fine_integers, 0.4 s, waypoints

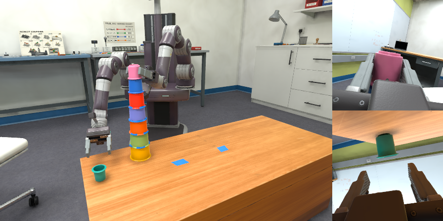R 706 -123 84, 86 35 -36, -38 93 1, 72. L 586 14 391, 88 -30 36, -32 -95 1, 48. Base. Camera 1376 258 486, -94 -14 -31, -14 99 -2
70571,-12315,8414,-3720,19176,2617,7151,58564,1414,39127,16161,-2586,23563,4810,0,0,0

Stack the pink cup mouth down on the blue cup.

70553,-12311,8461,-3730,19176,2603,7151,58168,1356,39527,15534,-2618,23994,4100,-2,5,0
